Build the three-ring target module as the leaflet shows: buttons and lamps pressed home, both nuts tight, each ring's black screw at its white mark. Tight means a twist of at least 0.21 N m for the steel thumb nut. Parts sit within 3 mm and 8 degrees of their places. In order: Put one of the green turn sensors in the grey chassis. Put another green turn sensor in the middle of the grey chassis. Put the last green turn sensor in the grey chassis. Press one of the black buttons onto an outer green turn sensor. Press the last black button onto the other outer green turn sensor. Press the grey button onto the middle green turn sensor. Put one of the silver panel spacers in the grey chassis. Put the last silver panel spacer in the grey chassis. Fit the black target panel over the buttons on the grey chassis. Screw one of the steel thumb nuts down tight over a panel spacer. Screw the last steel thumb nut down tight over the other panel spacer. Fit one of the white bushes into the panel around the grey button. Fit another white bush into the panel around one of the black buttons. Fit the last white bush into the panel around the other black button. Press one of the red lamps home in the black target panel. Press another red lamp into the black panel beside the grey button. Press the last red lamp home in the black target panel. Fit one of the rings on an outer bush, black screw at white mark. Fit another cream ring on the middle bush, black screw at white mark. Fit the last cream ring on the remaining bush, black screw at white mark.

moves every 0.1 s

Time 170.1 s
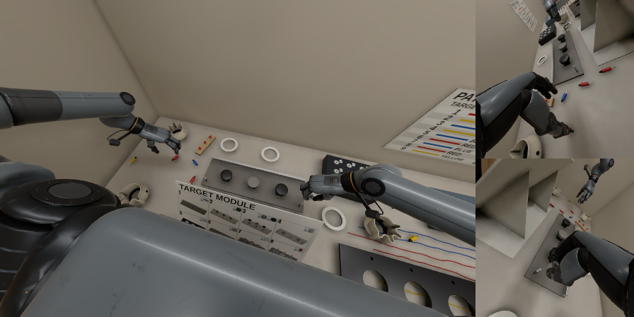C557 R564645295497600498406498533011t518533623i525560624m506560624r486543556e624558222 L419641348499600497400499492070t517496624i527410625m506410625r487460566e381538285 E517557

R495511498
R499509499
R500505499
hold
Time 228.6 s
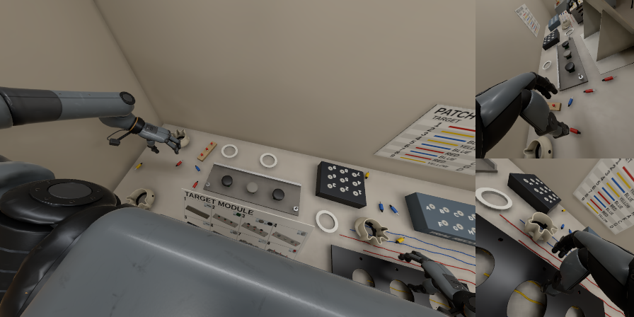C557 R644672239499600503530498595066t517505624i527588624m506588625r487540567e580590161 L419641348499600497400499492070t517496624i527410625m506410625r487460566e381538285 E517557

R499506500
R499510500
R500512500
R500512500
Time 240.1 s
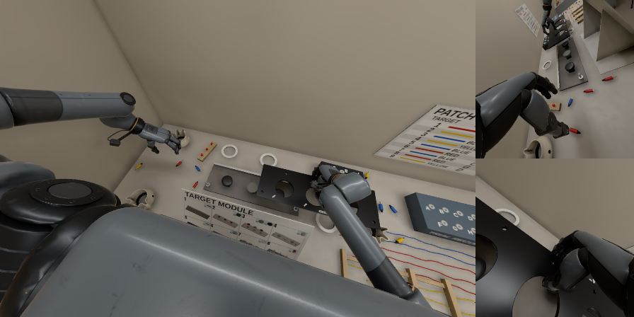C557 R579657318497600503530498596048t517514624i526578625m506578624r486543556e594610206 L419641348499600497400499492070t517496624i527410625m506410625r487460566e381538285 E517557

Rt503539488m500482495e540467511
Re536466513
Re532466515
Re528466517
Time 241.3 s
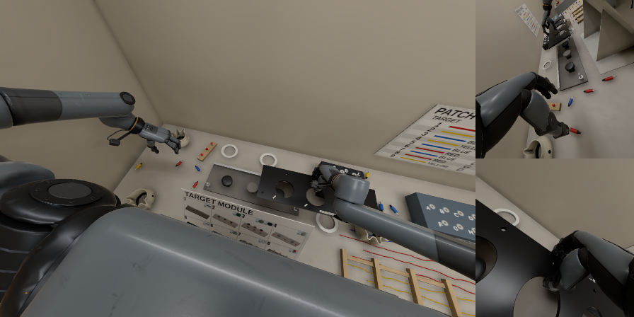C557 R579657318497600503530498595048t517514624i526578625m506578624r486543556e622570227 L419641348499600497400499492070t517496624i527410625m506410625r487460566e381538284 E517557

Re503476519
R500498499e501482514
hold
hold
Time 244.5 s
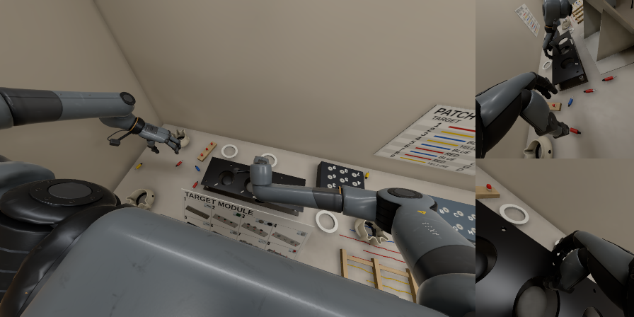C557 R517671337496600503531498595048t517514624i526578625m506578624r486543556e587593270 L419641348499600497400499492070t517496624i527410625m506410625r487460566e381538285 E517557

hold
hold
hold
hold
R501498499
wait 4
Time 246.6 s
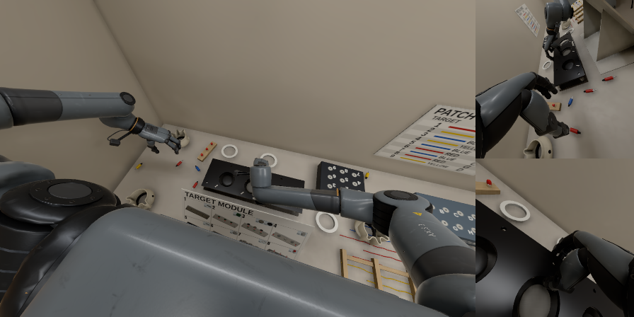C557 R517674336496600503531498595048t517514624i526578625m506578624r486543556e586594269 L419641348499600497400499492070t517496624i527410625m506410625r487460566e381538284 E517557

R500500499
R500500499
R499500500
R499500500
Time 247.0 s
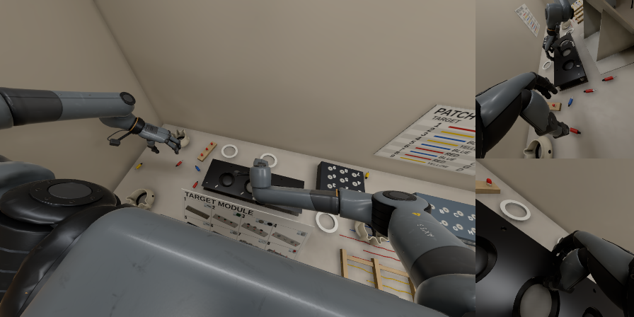C557 R517675336496600503531498595048t517514624i526578625m506578624r486543556e586595269 L419641348499600497400499492070t517496624i527410625m506410625r487460566e381538285 E517557

R500501500
hold
R500498499
hold
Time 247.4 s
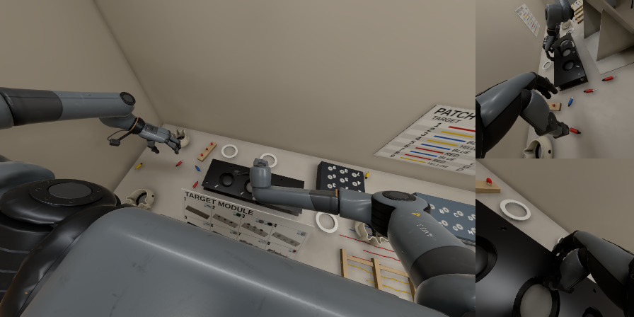C557 R517675336496600503531498595048t517514624i526578625m506579624r486543556e586595269 L419641348499600497400499492070t517496624i527410625m506410625r487460566e381538284 E517557

R500498500
hold
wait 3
R500499499
hold
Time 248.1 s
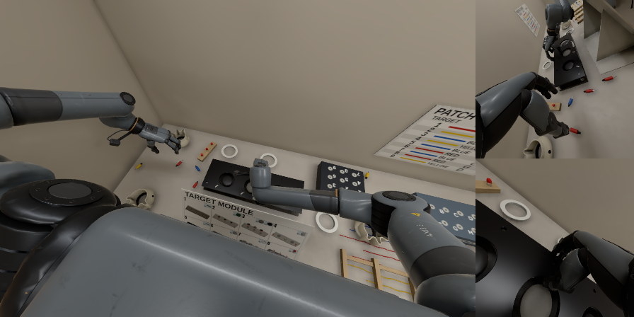C557 R517675336496600503531498595048t517514624i526578625m506579624r486543556e586595269 L419641348499600497400499492070t517496624i527410625m506410625r487460566e381538285 E517557

R500500499
R500501499
R500501499
R500498500
R500498499
hold
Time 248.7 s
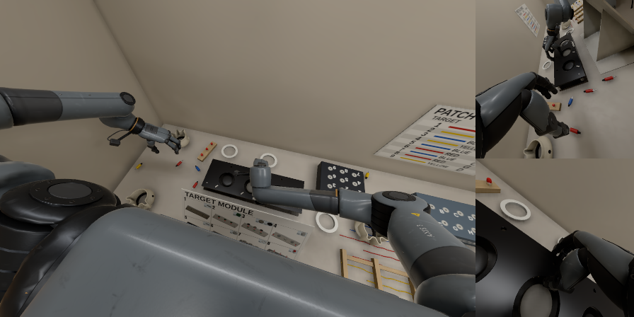C557 R517675336496600503531499595048t517514624i526578625m506579624r486543556e586595269 L419641348499600497400499492070t517496624i527410625m506410625r487460566e381538285 E517557

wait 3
R500498498
hold
R499498497
hold
hold
Rt501515497i500499500m500499500
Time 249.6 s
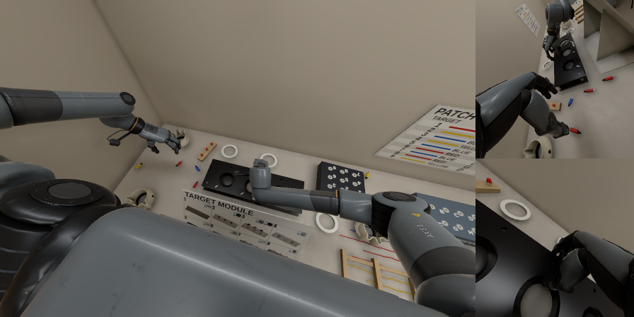C557 R517675336496600503531498595048t517515624i526579625m506579625r486543556e586595268 L419641348499600497400499492070t517496624i527410625m506410625r487460566e381538284 E517557

Rt498484499i500499500
Rt497477499i500499500m500499500
hold
R499501496500500500500t496475498
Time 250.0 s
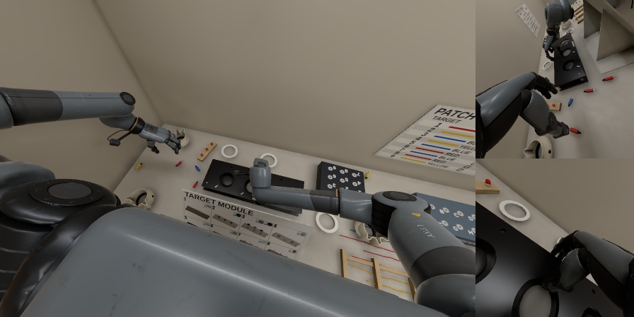C557 R517675336496600504531498595052t517511625i526579625m506579625r486543556e586595268 L419641348499600497400499492070t517496624i527410625m506410625r487460566e381538284 E517557

Rt496473496
Rt496470494
Rt495466491
hold
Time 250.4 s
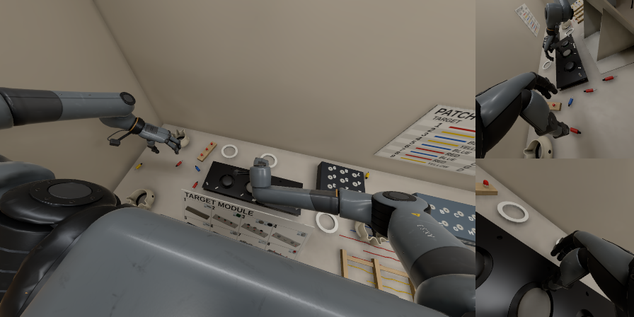C557 R517674337496600505532496595053t517509626i526579625m506579625r486543556e586595268 L419641348499600497400499492070t517496624i527410625m506410625r487460566e381538284 E517557

Rt495467490
Rt495468491
Rt495468490
Rt498482497i500502500m500502500r500497510
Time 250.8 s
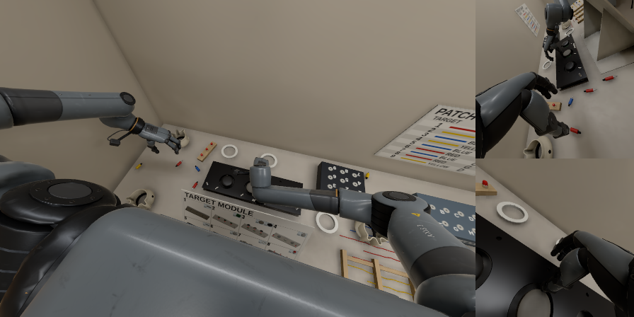C557 R517674337497600505532496595056t516507626i526579625m506579625r486543556e586595268 L419641348499600497400499492070t517496624i527410625m506410625r487460566e381538284 E517557

R497501491t501498498
R498500492t501500498
R499495495t501498498r500500503
R500491498t500498499
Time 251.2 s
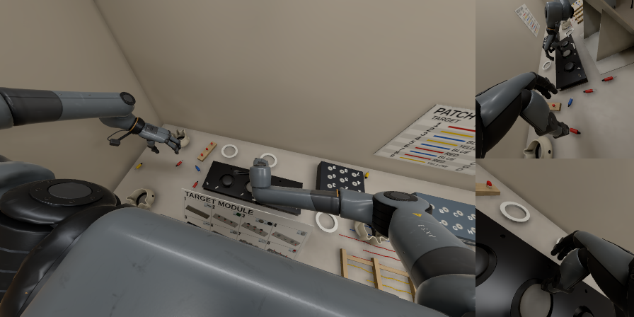C557 R517673336496600504531497595056t517508624i527581625m506581625r487540566e587595269 L419641348499600497400499492070t517496624i527410625m506410625r487460566e381538285 E517557

R500486501499500500500t500504500
R501483502t500502500i500499500m500499500
R501481502t500507499i500496499m500496499r500500499
R500483500t500501500i500500499m500499500r500500501e505492503
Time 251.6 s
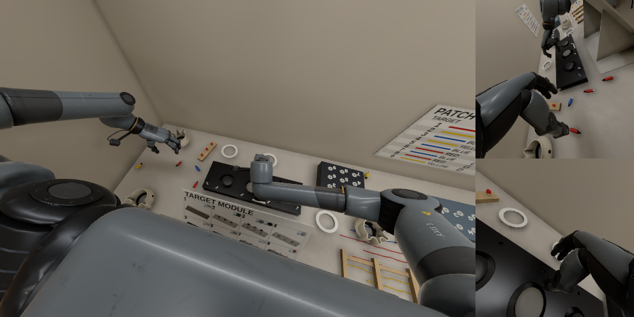C557 R517666337496600503531498595051t517512624i527579625m506580625r487540566e589592269 L419641348499600497400499492070t517496624i527410625m506410625r487460566e381538284 E517557

R500489499t500501500m500501500
R500496500i500503500r500500501
Rm500502500
hold
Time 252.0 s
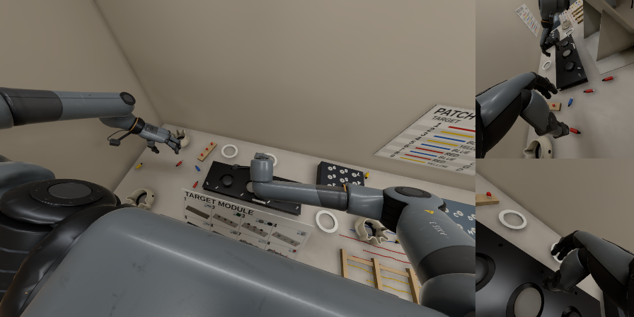C557 R517664337496600503531498595052t517512624i527581624m506581625r487540567e589591270 L419641348499600497400499492070t517496624i527410625m506410625r487460566e381538285 E517557

hold
hold
R506493498
R514486496
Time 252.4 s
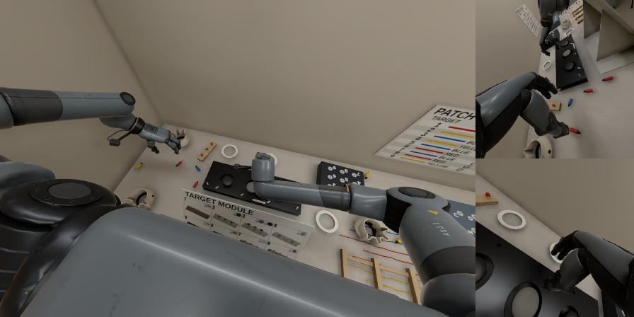C557 R519662336496600503531498595052t517512624i527581624m506581625r487540567e591590269 L419641348499600497400499492070t517496624i527410625m506410625r487460566e382538285 E517557

R524482492500500499500
R532482488500499498500e528482487
R537483487
R539486486
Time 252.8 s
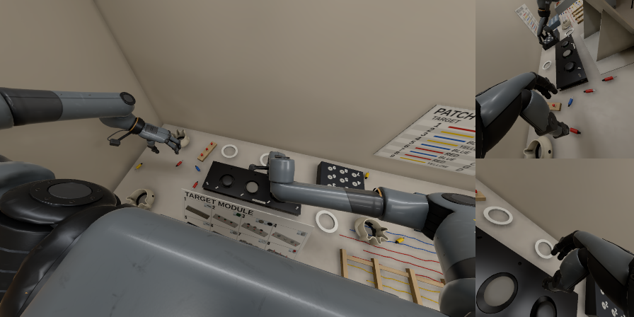C557 R533654331498600504530497595052t517512624i527581624m506581625r487540567e602583263 L419641348499600497400499492070t517496624i527410625m506410625r487460566e381538285 E517557

R540490485e529481475
R541492486
R543494487
R543495487
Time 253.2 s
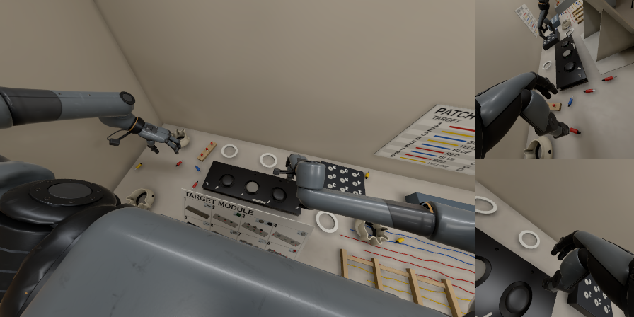C557 R552650325498600503530497595052t517512624i527581624m506581625r487540567e615575250 L419641348499600497400499492070t517496624i527410625m506410625r487460566e381538285 E517557

R543495486e519475470
R542495486
R542495486
R542495485
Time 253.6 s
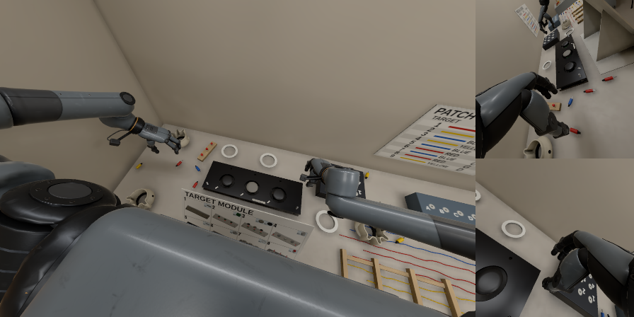C557 R570648319498600503530497595052t517512624i527581624m506581625r487540567e622564236 L419641348499600497400499492070t517496624i527410625m506410625r487460566e381538285 E517557

R543495484
R543496483e506473471
R542496483
R540497483
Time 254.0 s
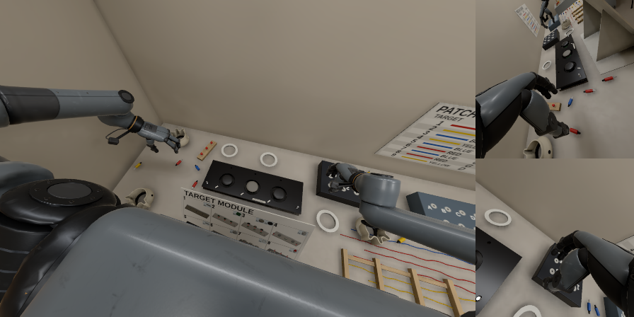C557 R589644311498600503530497595052t517512624i527581624m506581625r487540567e625551223 L419639348499600497400499492070t517496624i527410625m506410625r487460566e381537284 E517557

R540498481
R541500480
R542500480
R541500481
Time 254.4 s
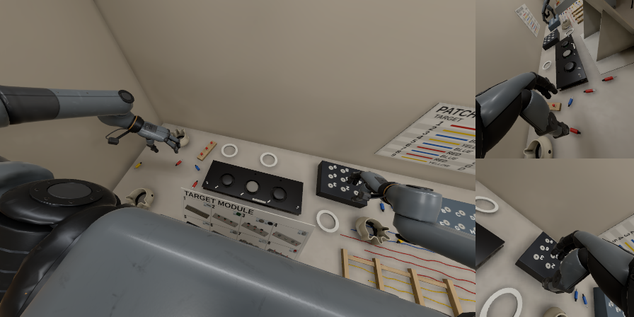C557 R607644302498600503530497595052t517512624i527581624m506581625r487540567e623543212 L419639348499600497400499492070t517496624i527410625m506410625r487460566e381537284 E517557

R537500482e497484488
R531500485
R522500489
R513501493
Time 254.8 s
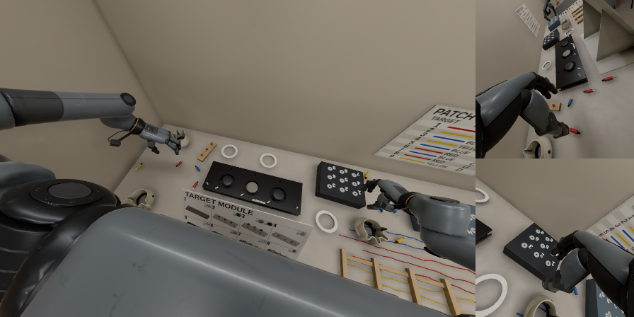C557 R619647296498600503530498595052t517512624i527581624m506581625r487540567e622539207 L419642348499600497400499492070t517496624i527410625m506410625r487460566e381539285 E517557

R506500497
R502500499
hold
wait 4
R500500501
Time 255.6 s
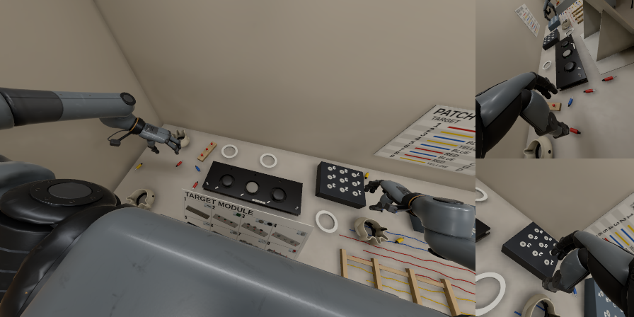C557 R620646296498600503530498595052t517512624i527581624m506581625r487540567e622539207 L419642348499600497400499492070t517496624i527410625m506410625r487460566e381539285 E517557

hold
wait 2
Lt500501500i500499500m500501500
Lt500504500i500495501m500513497
Lt500510500i501490501m500534482
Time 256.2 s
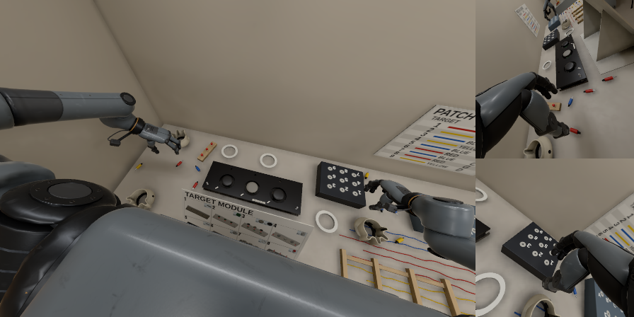C557 R620647296498600503530498595052t517512624i527581624m506581625r487540567e622539207 L419642348499600497400499492070t517497624i528408625m506413624r487460566e381539285 E517557

Lt500514499i501487499m500540464
Lt500512498i501490498m500531460
Lm500514472
Lm500504487
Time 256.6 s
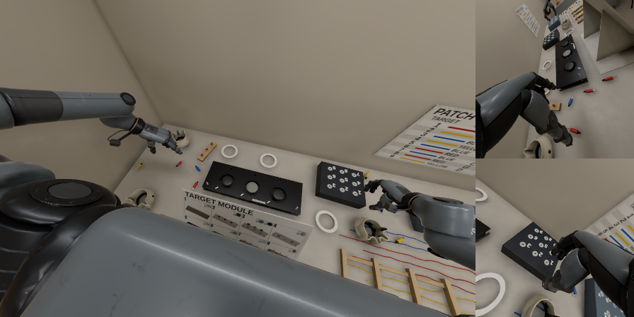C557 R620647296498600503530498595052t517512624i527581624m506581625r487540567e622539207 L419642348499600497400499492070t517512622i529395624m506456583r487460566e381538285 E517557

Lm500502494
Lm500500495
hold
hold
